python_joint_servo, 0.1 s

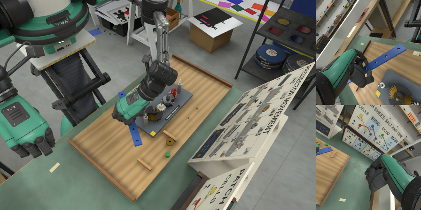R joints 91 66 -65 107 -109 82 -141, 532 -280 263, 0 0 -100, 100 0 0, 0, tips 21 44 80, 17 48 124, 6 44 75, -10 40 66, -22 38 59. L joints 89 14 -86 60 120 -77 -76, 516 -43 101, 0 -3 -100, 45 89 -2, 9, tips 18 -29 107, 18 -64 108, 6 -44 64, -10 -41 57, -21 -41 52. Torso joints 276. Base. Camera 875 -282 724, -43 44 -79, 71 70 1
right.servo_j([1.595, 1.156, -1.137, 1.874, -1.895, 1.432, -2.462])
right.gripper.move(0.000)
right.move_thumb(0.021, 0.044, 0.080)
right.move_index(0.017, 0.048, 0.124)
right.move_middle(0.006, 0.044, 0.075)
right.move_ring(-0.010, 0.040, 0.066)
right.move_little(-0.022, 0.038, 0.059)
left.servo_j([1.548, 0.241, -1.505, 1.041, 2.097, -1.341, -1.331])
left.gripper.move(0.009)
left.move_thumb(0.018, -0.029, 0.107)
left.move_index(0.018, -0.064, 0.108)
left.move_middle(0.006, -0.044, 0.064)
left.move_ring(-0.010, -0.041, 0.057)
left.move_little(-0.021, -0.041, 0.052)
torso.move(0.276)
base.move(0.000, 0.000, 0.000)

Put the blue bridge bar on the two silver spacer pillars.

right.move_index(0.017, 0.047, 0.125)
right.move_little(-0.022, 0.038, 0.060)
left.servo_j([1.565, 0.203, -1.475, 0.873, 2.112, -1.640, -1.667])
left.gripper.move(0.000)
left.move_thumb(0.018, -0.043, 0.100)
left.move_index(0.020, -0.050, 0.101)
left.move_middle(0.006, -0.045, 0.063)
left.move_little(-0.021, -0.041, 0.051)
